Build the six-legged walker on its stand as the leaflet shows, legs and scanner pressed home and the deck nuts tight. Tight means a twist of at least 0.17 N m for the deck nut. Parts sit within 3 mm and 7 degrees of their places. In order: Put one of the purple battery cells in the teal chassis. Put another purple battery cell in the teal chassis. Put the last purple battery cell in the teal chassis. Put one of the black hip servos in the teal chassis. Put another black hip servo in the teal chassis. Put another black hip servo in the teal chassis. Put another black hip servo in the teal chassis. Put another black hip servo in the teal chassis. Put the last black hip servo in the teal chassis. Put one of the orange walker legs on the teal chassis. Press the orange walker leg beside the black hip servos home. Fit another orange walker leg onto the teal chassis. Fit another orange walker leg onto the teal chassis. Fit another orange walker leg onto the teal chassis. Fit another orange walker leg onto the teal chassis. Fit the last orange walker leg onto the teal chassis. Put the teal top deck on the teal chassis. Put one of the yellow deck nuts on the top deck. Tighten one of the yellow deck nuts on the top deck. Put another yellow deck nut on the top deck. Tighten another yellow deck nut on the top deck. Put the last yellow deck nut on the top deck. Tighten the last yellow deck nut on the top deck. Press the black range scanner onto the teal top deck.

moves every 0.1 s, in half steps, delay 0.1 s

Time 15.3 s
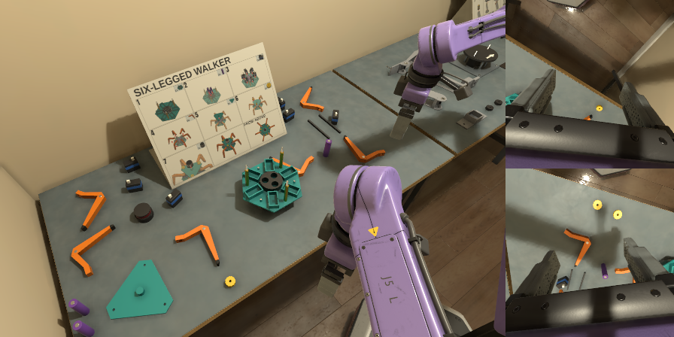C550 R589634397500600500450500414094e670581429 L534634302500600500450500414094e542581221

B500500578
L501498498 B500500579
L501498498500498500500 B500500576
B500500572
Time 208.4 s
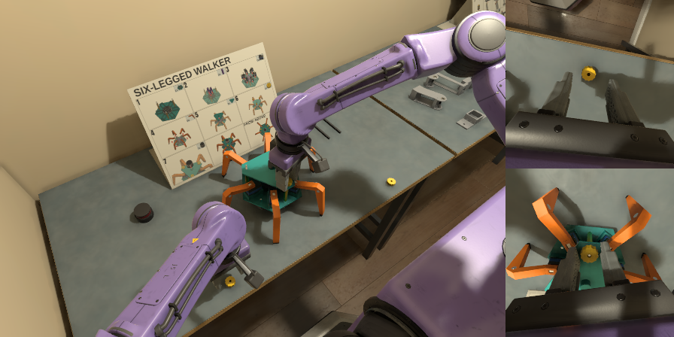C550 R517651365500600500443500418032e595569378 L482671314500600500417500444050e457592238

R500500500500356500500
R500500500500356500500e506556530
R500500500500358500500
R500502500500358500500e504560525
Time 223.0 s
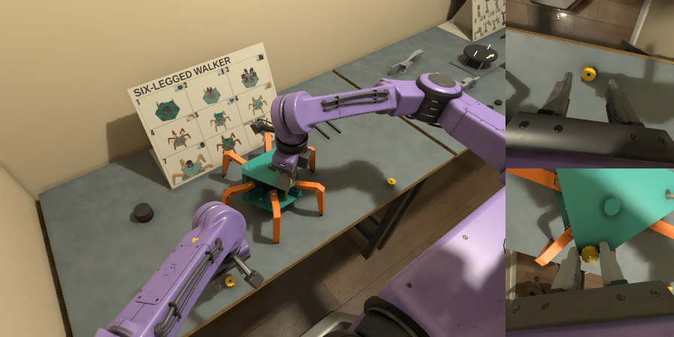C550 R517651365500600500544500590024e596606389 L482671314500600500417500444050e457592238

R500500500500602500500
R501500498500634500500e506452500
R501500498500646500500e504448499
R501500498500648500500 Le500502500
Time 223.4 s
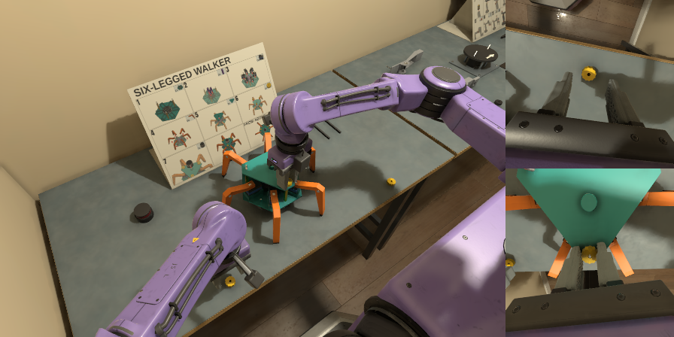C550 R517651365500600500581500559023e597601389 L482671314500600500417500445050e457592238

R501500498500648500500
R500500500500648500500
R498500499502648501500e500442487
R498500499502648501500
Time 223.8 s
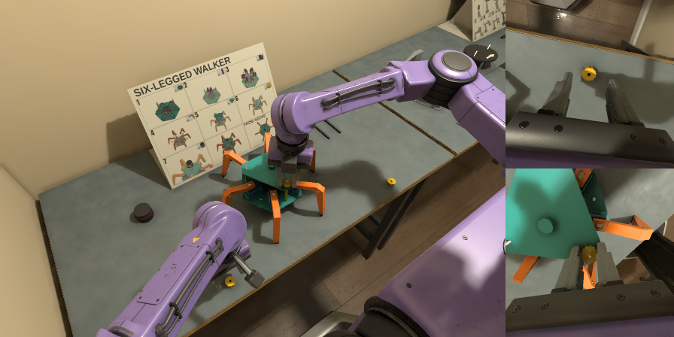C550 R517651365500600500597500474023e597592389 L482671314500600500417499445050e457592238

R498500499502648501500e496448482
R498500499500648500500
R497500501500648500500e496444475
R497500501500648500500e493444472
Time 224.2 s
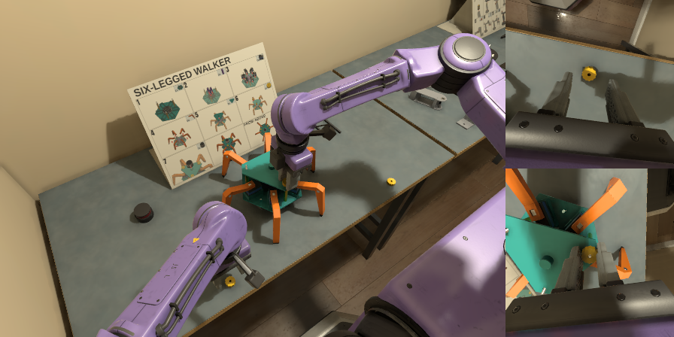C550 R517651365500600500540500408023e597582386 L482671314500600500417500445050e457593238

R497500501501648498500e492448469
R497500501501650498500
R497500503501650498500e489446460
R497500503503648499500
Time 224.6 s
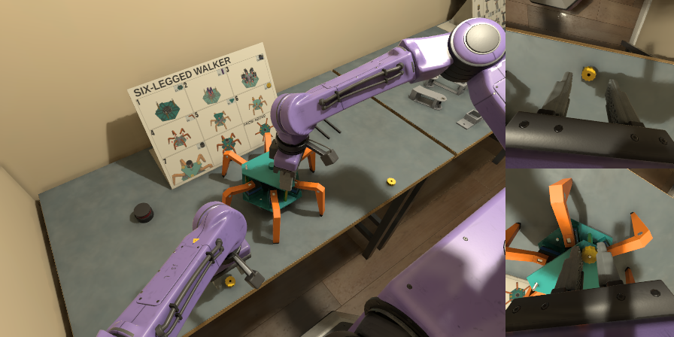C550 R517651365500600499453500412023e596572380 L482671314500600500417500444050e457593238

R497500503503648499500e486450455
R497500503503648499500
R499498504503640499500e486456450
R499498504503600499500
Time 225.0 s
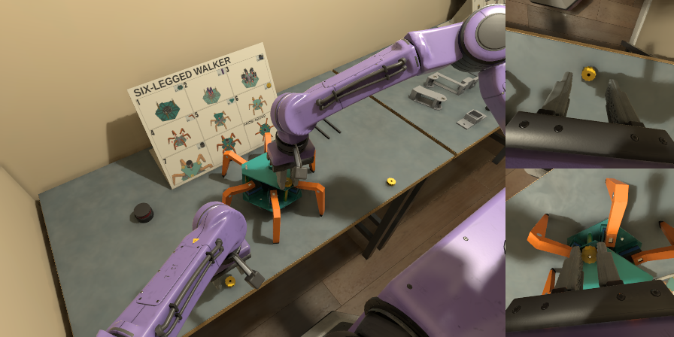C550 R517651364500600499402500481023e594563373 L482671314500600500417500444050e457592238

hold
hold
hold
hold
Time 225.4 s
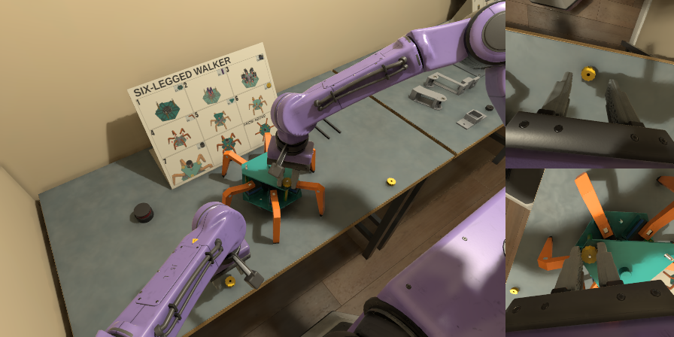C550 R517651364500600499403500524023e592559368 L482671314500600500417500444050e457592238

R500500500500500500500
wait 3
R500500500500500500510 L502522501500506500500
R500496500500500500509 L502544501500510500500
R500470500 L502554501
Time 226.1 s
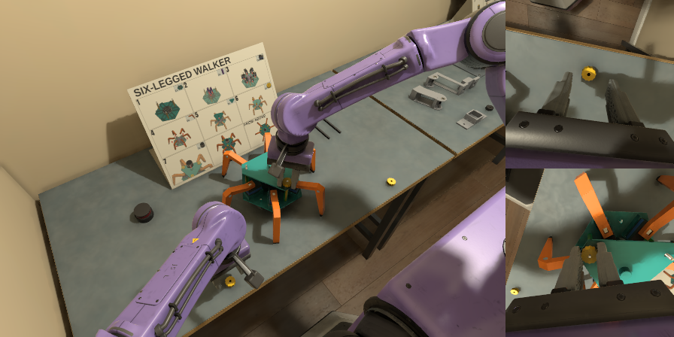C550 R517651364500600499403500524023e593559368 L482671314500600500416500445050e457592238

R500448500 L502548501
R501450498 L502532501
L503520499
R501492498
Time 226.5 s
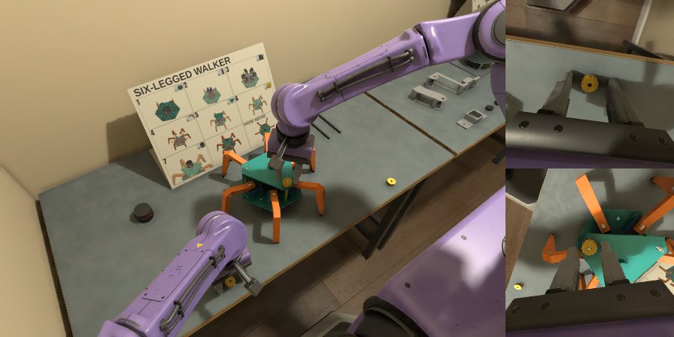C550 R517644365500600499403500525032e594557367 L482680315500600499414499448050e456593242

hold
hold
R502500501 L500500500500502500462
hold
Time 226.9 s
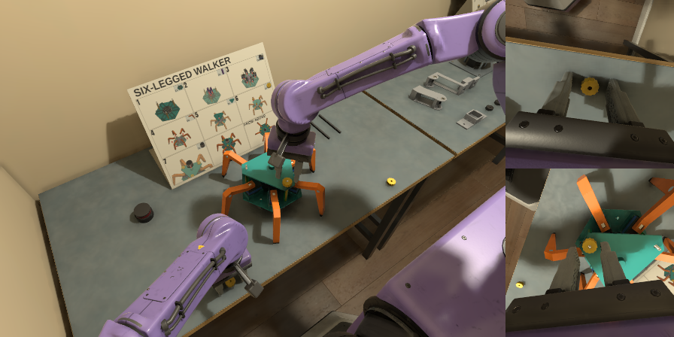C550 R517643364500600499403500524032e595556366 L482681315500600500414500448050e456593242

hold
hold
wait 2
R520482505500490500518 L499462502
R543470511500476500500e548488521 L501422509500496500500
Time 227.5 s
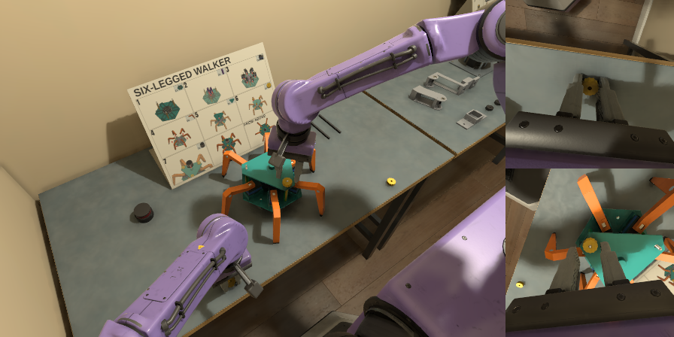C550 R517643364500600499403500524032e595556367 L482681315500600500414500449023e456593242

R573478522500450500500e576492542 L505382534500480500500
R596500528500426500500e592508558 L512370562498458499500e509430546
R608522532500408500500e600522565 L515380601497432501500e515404596
R609532534500402500500e603534564 L520402634498412499500e527396633
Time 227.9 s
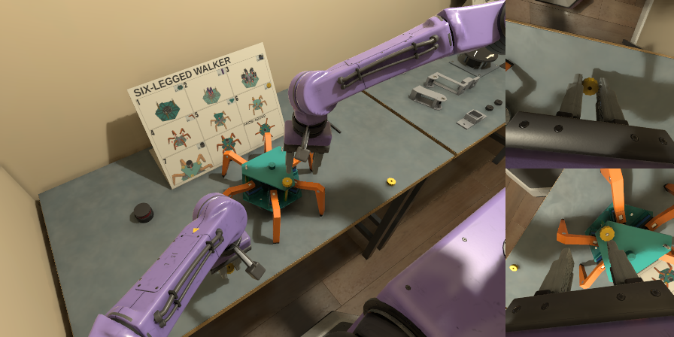C550 R527640367500600500400500500050e606555372 L482665319500600500420500440023e457587243

R607536534501400498500e604542560 L524426655500400500500e543400655
R606536531501400498500e604550554 L527440664502396501500e557418658
R606538529501402498500e607558546 L528446667504396501500e569438654
R608538530501402498500e612562537 L528452667504398501500e579458649
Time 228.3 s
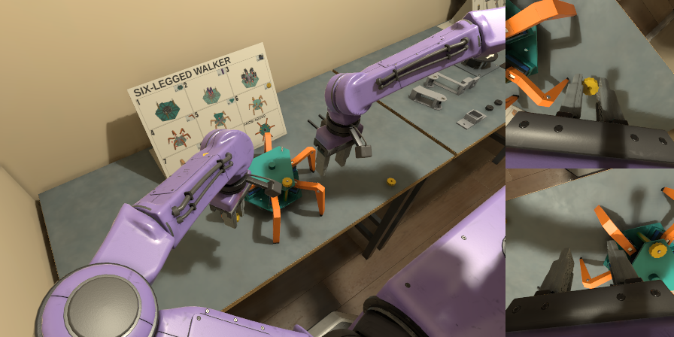C550 R546646373500600500417499444050e624562383 L486650343500600498464498407023e464570267

R608538532501402498500e616568526 L526464660504406501500e581478637
R608538532501400498500e617572516 L522482641502422501500e576500622
R606538531501402498500e619574504 L515506601503448499500
R606538529501402498500e620580491 L507524558
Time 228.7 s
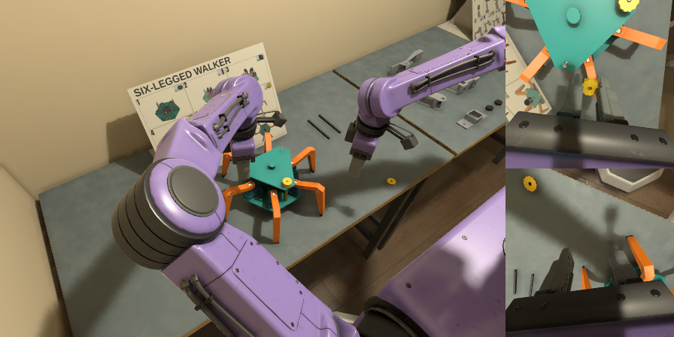C550 R564652378499600500463500407050e644573388 L490643371500600498519498402023e478565292

R605540528501402498500 L501526522
R603544526501402498500
R601550527501406498500 L500504500
R593556526501414498500
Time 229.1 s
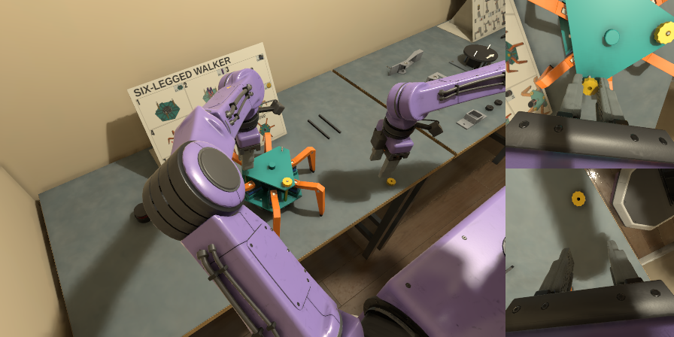C550 R582659383499600500521500402050e665588385 L491647378501600499530499405023e481568299

R567558520501442498500
R539554510501470498500
R516536503
hold
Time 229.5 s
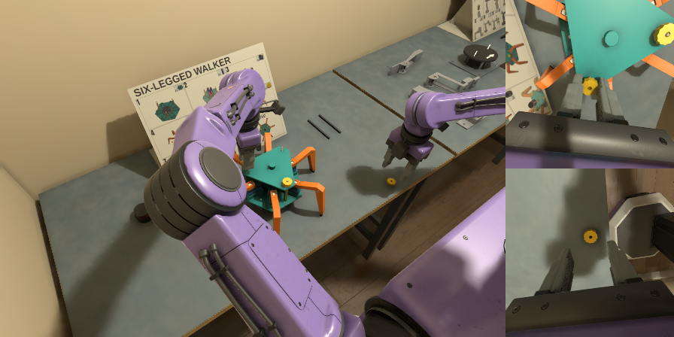C550 R595669387499600500557500418050e678599378 L492647378501600499530499405023e481568299

R502504501
hold
hold
hold
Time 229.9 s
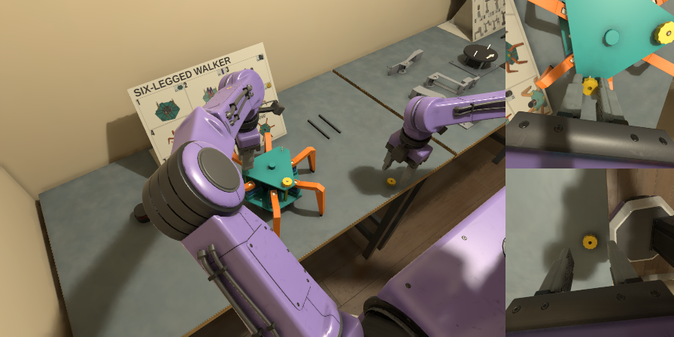C550 R596671387500600500558500418050e678600378 L491647378501600499530499405023e481568299

hold
L500502500
L500506500501500503500
L500512500
L500514500
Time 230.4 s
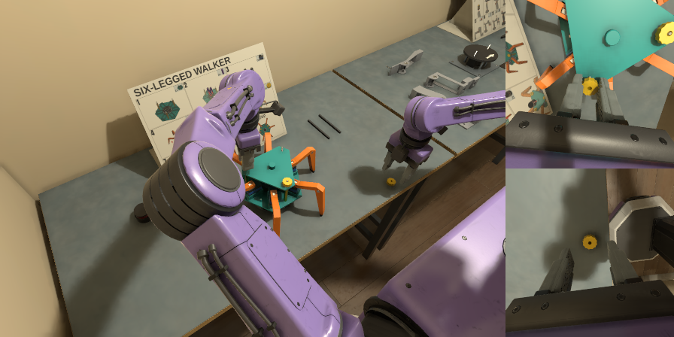C550 R596671387500600500558500418050e678600378 L491647378500600500530500405023e481568299

L500514500
L500514500
L500514500
L500514500
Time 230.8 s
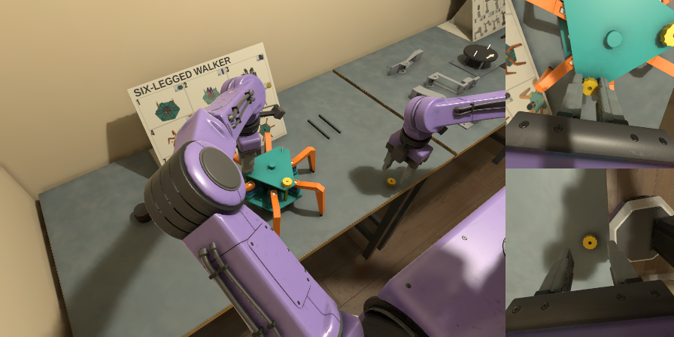C550 R596671387500600500558500418050e678600378 L491650378500600500530500405023e481568299

L500514500
L500516500
L500520500
L499502502
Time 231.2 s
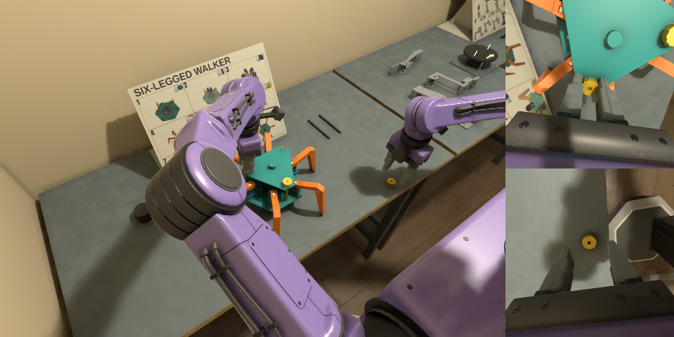C550 R596671387500600500558500418050e678599378 L491650378500600500530500405023e481569300

hold
hold
hold
hold
hold
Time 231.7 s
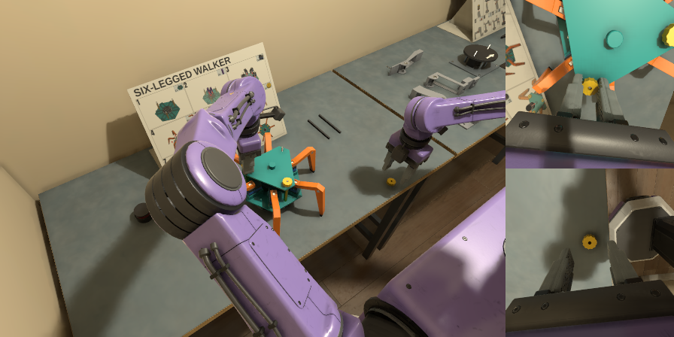C550 R596671387500600500558500418050e678600378 L491650378500600500530500405023e481568300

L500502500500508500500
L500502500500548500500
L500502500499594497500e474530495
L500502500499626497500
L500502500501638498500e464546494
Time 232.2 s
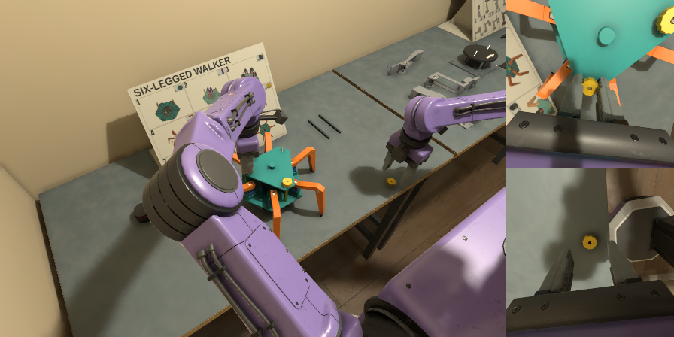C550 R596671387500600500558500418050e678600378 L491650378500600500507500400023e480570299

L500502500501642498500
L500502500501642498500e470546496
L500502500500642500500
L502502501501642498500e477548500
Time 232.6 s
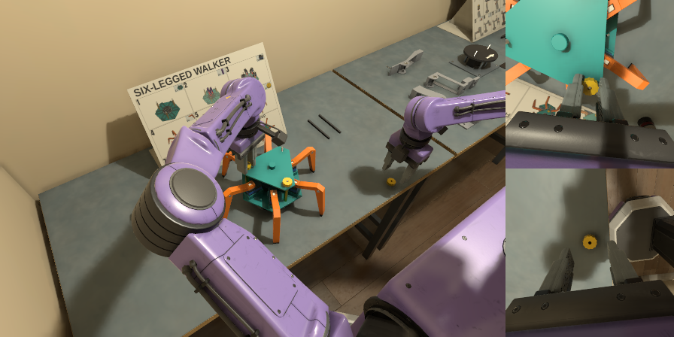C550 R596671387500600500558500418050e678600378 L491651378500600500431500428023e474577298

L502502501499642497500
L502500501499642497500e481550500
L502500501501642498500
L502500501501642498500e485546499
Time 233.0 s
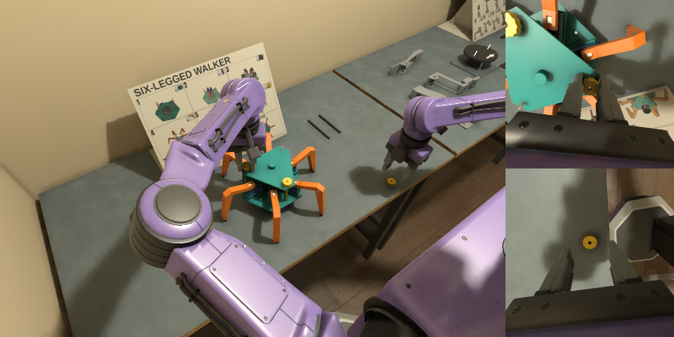C550 R596671387500600500558500418050e678600378 L491651378500600500400500505023e471584298

L502500501501642498500
L502500501501642498500e489546500
L502500501501642498500
L502500501501642498500
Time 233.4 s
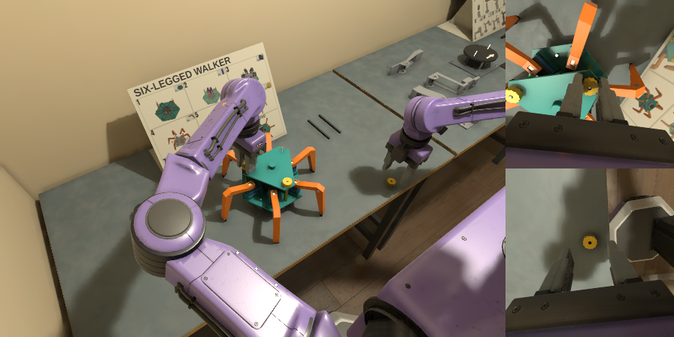C550 R596671387500600500558500418050e678600378 L491651378500600500438500579023e468591297

L502500501499642497500e496540501
L502500501499642497500
L502500501499642497500e499546504
L502500501501642498500
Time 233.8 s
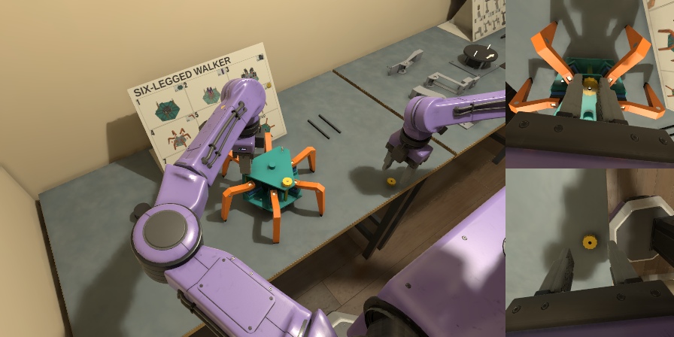C550 R596671387500600500558500418050e678599378 L491651378500600500519500598023e467598298

L502500501501642498500e499540504
L502500501501642498500
L502500501501640498500e506542508
L502500501501640498500
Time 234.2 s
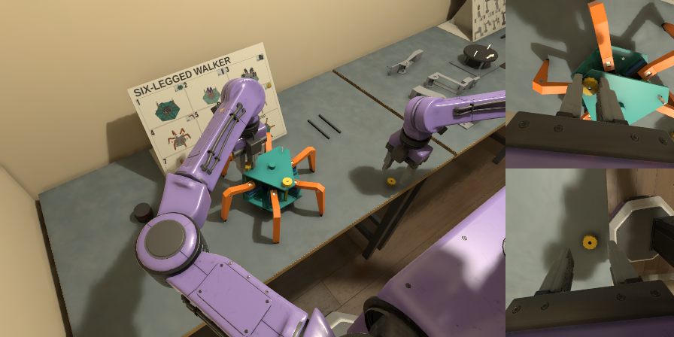C550 R596671387500600500558500418050e678600378 L491651378500600500587500550023e468605298

L502500501501640498500e507544505
L502500501501642498500
L502500501501642498500e511544506
L502500501501634498500
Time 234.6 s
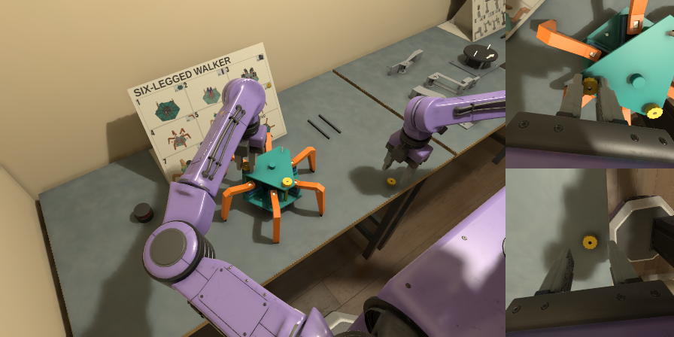C550 R596671387500600500558500418050e678599378 L491651378500600500595500468023e469612299

L502500501501594498500
L502500501501550498500
hold
hold
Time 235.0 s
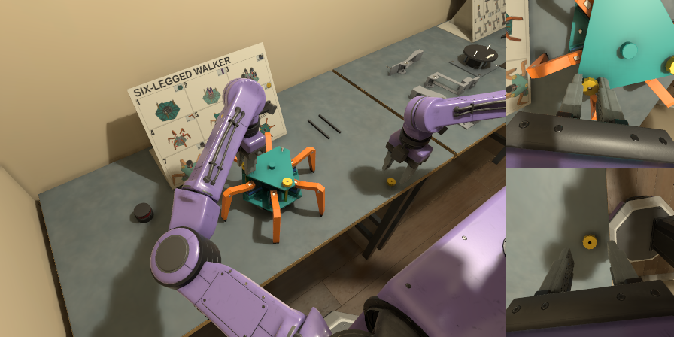C550 R596671387500600500558500418050e678599378 L491651378499600500558500419023e470617300

hold
L502500501499496497510
L502500501499486497509
L500500500500446500500e496488499
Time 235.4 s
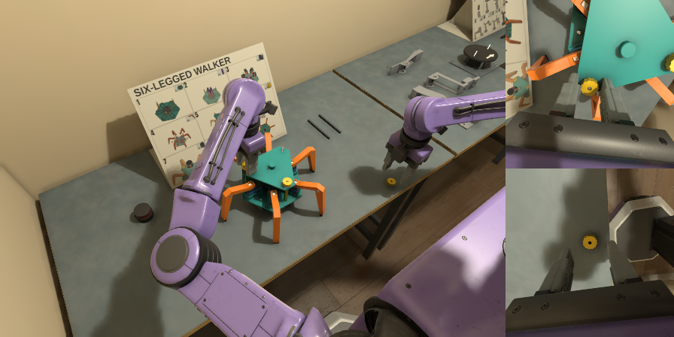C550 R596671387500600500558500418050e678600378 L491651378500600500558500418033e470617300

L500500500500402500500
L500498500500370500500e491468495
L498498499500358500500
L498500499500356500500e492466493
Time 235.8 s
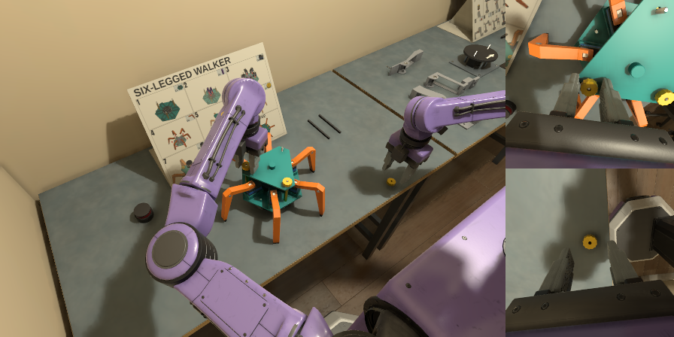C550 R596671387500600500558500418050e678600378 L492651378500600500593500463032e469613299

L498500499500356500500
L500500500500356500500e493462495
L500500500500356500500
L500498500500356500500e498464495
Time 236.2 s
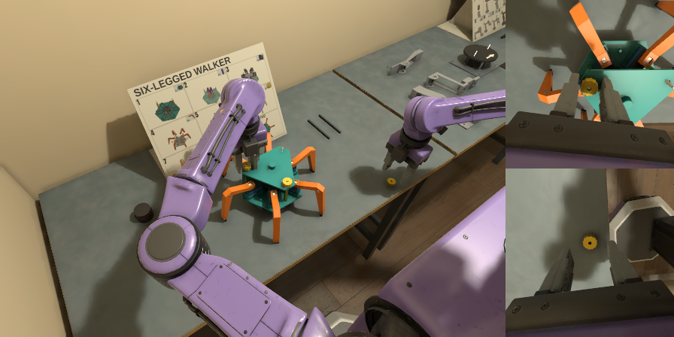C550 R596671387500600500558500418050e678599378 L491651378500600500588500547032e468606298

L500498500499356502500
L500498500499356502500e501462496
L500498500499358502500
L500500500500358500500e503462497
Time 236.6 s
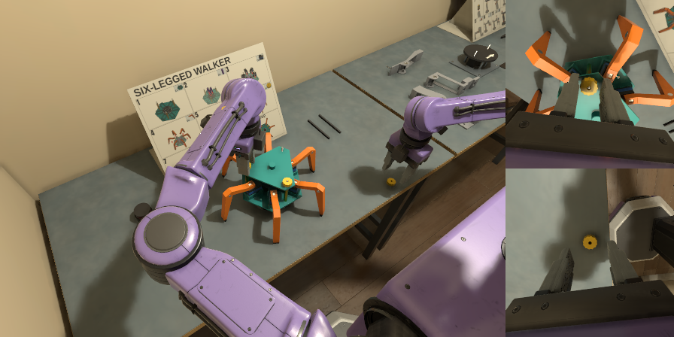C550 R596671387500600500558500418050e678600378 L491651378500600500521500598032e467599298

L500500500500356500500e504468499
L498500499500356500500
L498498499500356500500
L499500497500356500500e510460501
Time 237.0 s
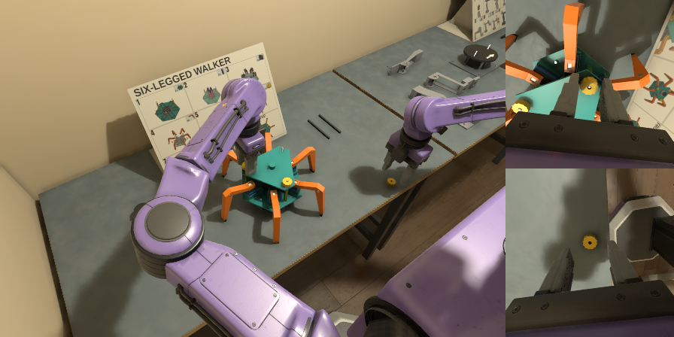C550 R596671387500600500558500418050e678599378 L491651378500600500439500579032e468593298

L501498498500356500500
L501500498500356500500e514464503
L500498500500358500500
L500500500500358500500e518462504
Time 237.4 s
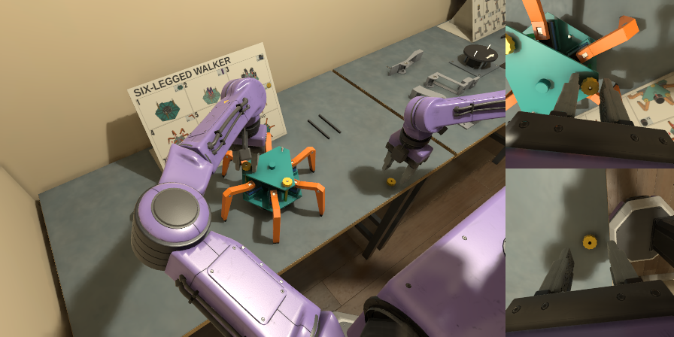C550 R596671387500600500558500418050e678599378 L491651378500600500400500505032e470585298

L500498500500356500500
L500500500500356500500e521462505
L498498499500364500500
L500500500500406500500
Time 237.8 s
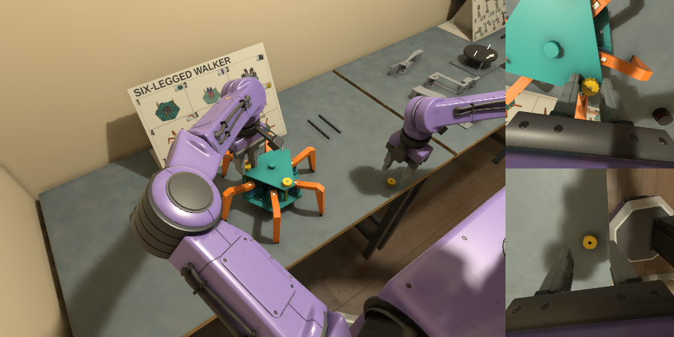C550 R596671387500600500558500418050e678600378 L491651378500600500432500427032e474578298

L498498499500452500500
L500500500500486500500
hold
hold
